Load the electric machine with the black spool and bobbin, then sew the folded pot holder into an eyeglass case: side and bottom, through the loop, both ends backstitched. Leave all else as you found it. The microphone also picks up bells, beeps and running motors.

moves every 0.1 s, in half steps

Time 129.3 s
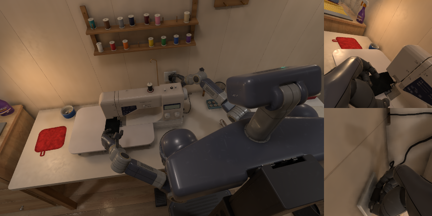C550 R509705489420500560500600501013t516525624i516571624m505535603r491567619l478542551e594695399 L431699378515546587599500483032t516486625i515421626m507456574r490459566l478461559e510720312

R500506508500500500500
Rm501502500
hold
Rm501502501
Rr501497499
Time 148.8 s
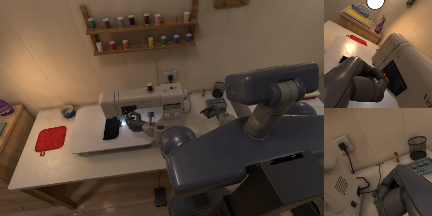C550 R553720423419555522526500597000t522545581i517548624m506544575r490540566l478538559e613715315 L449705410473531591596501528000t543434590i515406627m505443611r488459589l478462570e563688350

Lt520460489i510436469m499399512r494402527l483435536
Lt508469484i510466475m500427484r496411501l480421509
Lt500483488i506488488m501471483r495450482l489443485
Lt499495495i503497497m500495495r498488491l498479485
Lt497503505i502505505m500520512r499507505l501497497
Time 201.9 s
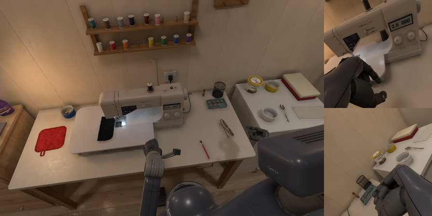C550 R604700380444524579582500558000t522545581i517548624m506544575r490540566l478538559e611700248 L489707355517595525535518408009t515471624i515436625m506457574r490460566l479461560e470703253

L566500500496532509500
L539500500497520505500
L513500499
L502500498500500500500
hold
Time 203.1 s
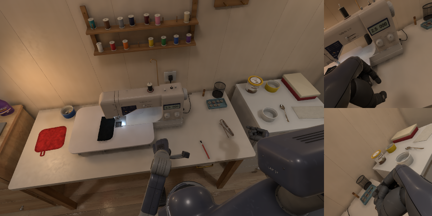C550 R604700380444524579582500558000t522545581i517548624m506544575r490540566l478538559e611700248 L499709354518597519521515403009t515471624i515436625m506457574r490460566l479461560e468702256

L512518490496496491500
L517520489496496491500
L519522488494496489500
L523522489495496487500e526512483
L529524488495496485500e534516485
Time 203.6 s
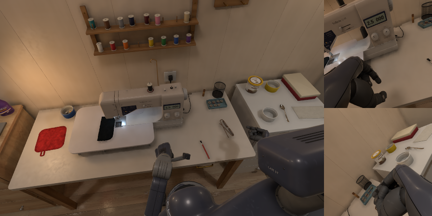C550 R604700380444524579582500558000t522545581i517548624m506544575r490540566l478538559e611700248 L503714351526595516526509404009t515471624i515436625m506457574r490460566l479461560e474705252

L533522489496496483500e536518485
L537520491496496481500e540518486
L542516495496496481500e543518489
L546512497498494479500e545518491
L547508502500494480500e546518494
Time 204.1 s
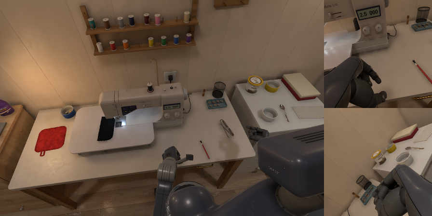C550 R604700380444524579582500558000t522545581i517548624m506544575r490540566l478538559e611700248 L515720349544589514531500405009t515471624i515436625m506457574r490460566l479461560e485710248

L548504506502494480500e550518496
L547500512504494480500e549516498
L539498519506494481500e547514500
L536492524510494484500e545512501
L533488529514492484500e542512503
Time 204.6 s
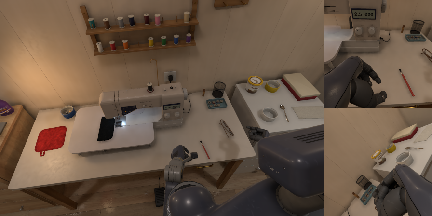C550 R604700380444524579582500558000t522545581i517548624m506544575r490540566l478538559e611700248 L527720353557580521536499407009t515471624i515436625m506457574r490460566l479461560e499714248

L530484533516490485500e541512507
L529478535517490487500e541510511
L529472539519492490500e538510514
L526466542521492490500e535510520
L523458544522492490500e532510521
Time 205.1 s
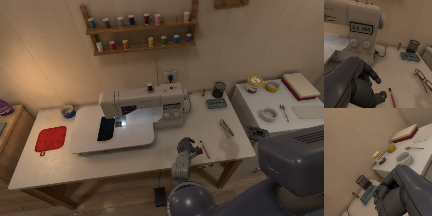C550 R604700380444524579582500558000t522545581i517548624m506544575r490540566l478538559e611700248 L536712366564566539545510411009t515471624i515436625m506457574r490460566l479461560e509717252

L521454543524494491500e528508524
L519450545526494493500e523508527
L515444544528494496500e520508531
L514442540529494498500e516508532
L512440537529494500500e509508533
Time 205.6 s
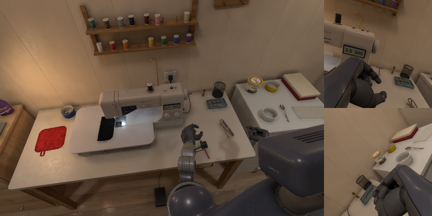C550 R604700380444524579582500558000t522545581i517548624m506544575r490540566l478538559e611700248 L540697379564551558551529419009t515471624i515436625m506457574r490460566l479461560e515719261

L511440535528496502500e503506533
L508442530530498504500e497504532
L509444524530498504500e491504531
L512442519527500508500e485504534
L519440514524506511500e472502543
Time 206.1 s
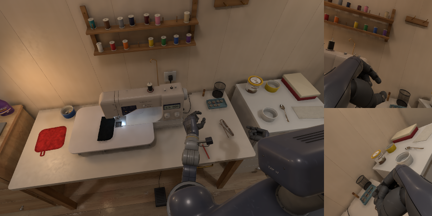C550 R604700381444524579582500558000t522545581i517548624m506544575r490540566l478538559e611700248 L543681388560537571550552431009t515471624i515436625m506457574r490460566l479461560e513721270

L529442506517514516500e453500555
L534452495508518520500e435494564
L540466484501520525500e429488563
L536484477496520528500e427480556
L530502474494518529500e426474550
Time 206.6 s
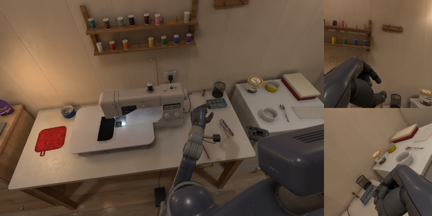C550 R604700381444524579582500558000t522545581i517548624m506544575r490540566l478538559e611700248 L551670387563543565529564429009t515471624i515436625m506457574r490460566l479461560e497718286

L523516470491516531500e426470541
L515528468489514534500e427464537
L507538469486512536500e428460532
L496546469484510535500e431458524
L489550467485508534500e437458519
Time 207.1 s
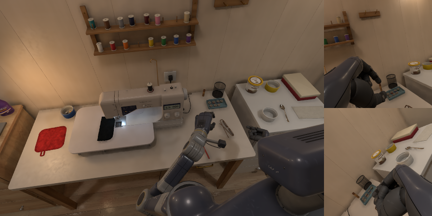C550 R604700381444524579582500558000t522545581i517548624m506544575r490540566l478538559e611700248 L555680378551571549497559419009t515471624i515436625m506457574r490460566l479461560e477709295

L482554468485506534500e440456514
L476554468485504534500e445456511
L472552469483504531500e451456508
L469548471484502529500e456458507
L467544471484502527500e462460504
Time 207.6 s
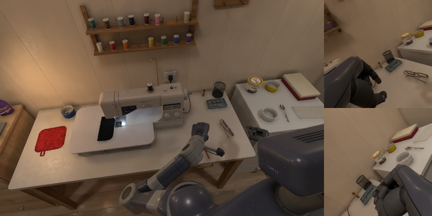C550 R604700381444524579582500558000t522545581i517548624m506544575r490540566l478538559e611700248 L548695370531588536480544412009t515471624i515436625m506457574r490460566l479461560e463697297

L467540472487500524500e467466501
L469534475487500522500e471468500
L470530477488500518500e477472501
L476524480491498514500e482476500
L479518483493498513500e485482501
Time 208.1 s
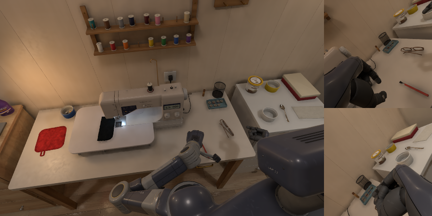C550 R604700381444524579582500558000t522545581i517548624m506544575r490540566l478538559e611700248 L538705363513596525473528408009t515471624i515436625m506457574r490460566l479461560e456689296

L484512488496500509500e490486500
L491508492497500505500e494492501
Le500496502
hold
hold
hold
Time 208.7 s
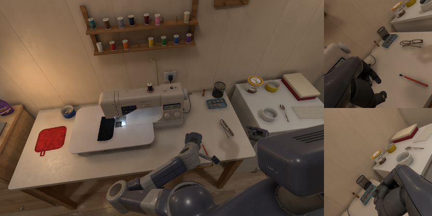C550 R604700381444524579582500558000t522545581i517548624m506544575r490540566l478538559e611700248 L535708361507597522472523407009t515471624i515436625m506457574r490460566l479461560e454687296

Lt505498500i500493501m500500502
Lt529485496i499477501m499498518r500501508l500500502
Lt546467484i501448491m497466547r498488538l499499519
Lt543451468i510434475m496413539r494443553l491473542
Lt517445458i509452475m498397505r493400522l483435535
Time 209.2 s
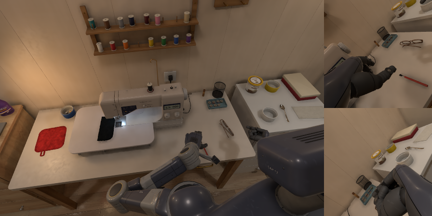C550 R604700381444524579582500558000t522545581i517548624m506544575r490540566l478538559e611700248 L535708361507597522472523407031t569430601i520373611m502395627r486426619l476447595e454687296

Lt490455464i508478484m501428479r495412491l482422504
Lt486476482i504491491l489450487
Lt491493495m501493493l498482488
Lt497499500i502496496r500496496l500493493
Lt499499500i501498498l500494494 B500502500
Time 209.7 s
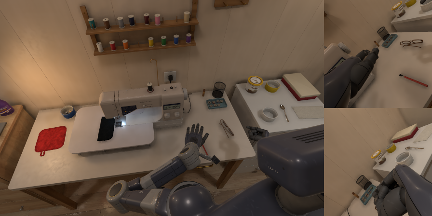C550 R604700381444524579582500558000t522545581i517548624m506544575r490540566l478538559e611700248 L535708361507597522472523407030t556397575i527357597m504347602r483356599l460380588e454687296

Ll500496496 B500508499
B501516498
L495500497500500500500 B502524497
B502531496
B502538495
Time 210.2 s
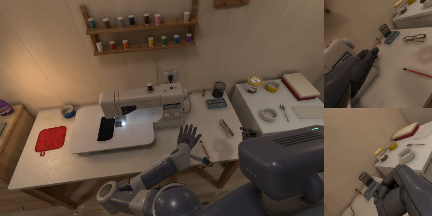C550 R593700378445524580582500557000t522545581i517548624m506544575r490540566l478538559e601700246 L524708359507597521470523407030t556396575i527357597m504347602r483356598l460377585e444687295

B502545495
B502551494
B503555493
B504559493
B504563492
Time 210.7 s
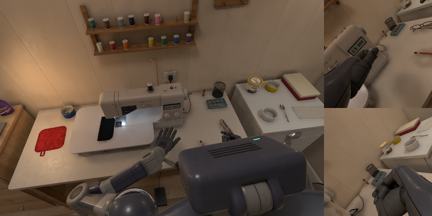C550 R566700373447524581584500555000t522545581i517548624m506544575r490540566l478538559e572700240 L496708355507597521468523408030t556396575i527357597m504347602r483356598l460377585e417687294

B503566492
B503567492
B504568492
B504568492
B504566492
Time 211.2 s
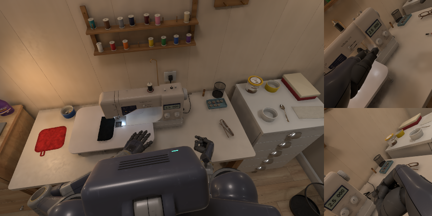C550 R536700367449524583585500552000t522545581i517548624m506544575r490540566l478538559e534700234 L465708352508597521466523409030t556396575i527357597m504347602r483356598l460377585e381687292

B504564492
B504561492
B503557493
B503553494
B502548494
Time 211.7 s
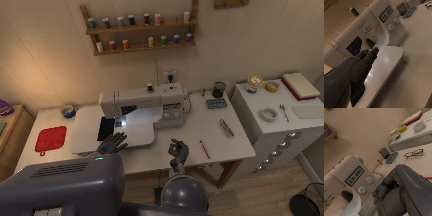C550 R503700363452524584587500549000t522545581i517548624m506544575r490540566l478538559e500700230 L432708349509597521463523410030t556396575i527357597m504347602r483356598l460377585e349687292

L504498498 B502541495
B502534496
B502527497
B501520497
B500512498
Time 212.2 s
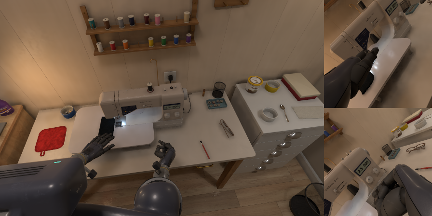C550 R489700361453524585588500548000t522545581i517548624m506544575r490540566l478538559e483700228 L418708349509597521462523411030t556396575i527357597m504347602r483356598l460377585e332687293

B501505499
B507506500
B517514500
B528523500
B536531501
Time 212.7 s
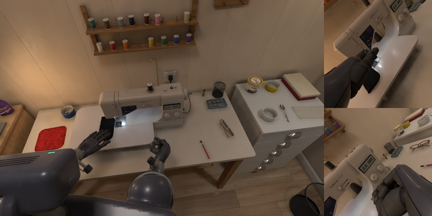C550 R482700368453524585588500548000t522545581i517548624m506544575r490540566l478538559e475700234 L410707356509597521461523411030t556396575i527357597m504347602r483356598l460377585e324687299

B542536501
B544538500
B542536500
B537532500
B530525500
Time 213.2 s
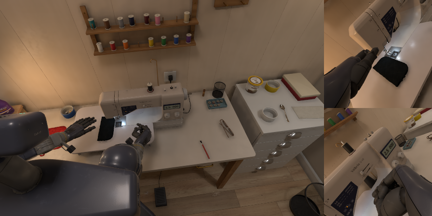C550 R460700388453524585588500548000t522545581i517548624m506544575r490540566l478538559e453700254 L389708375509597521462523410030t556396575i527357597m504347602r483356598l460377585e302687319

B520517500
B509508500
hold
hold
hold
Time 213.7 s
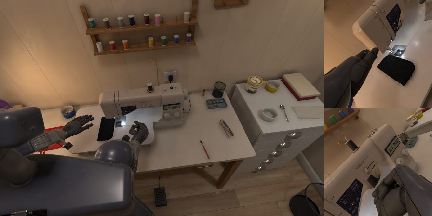C550 R456700391453524585588500548000t522545581i517548624m506544575r490540566l478538559e448700259 L385707379509597521461523411030t556396575i527357597m504347602r483356598l460377585e297687324

hold
hold
hold
hold
hold
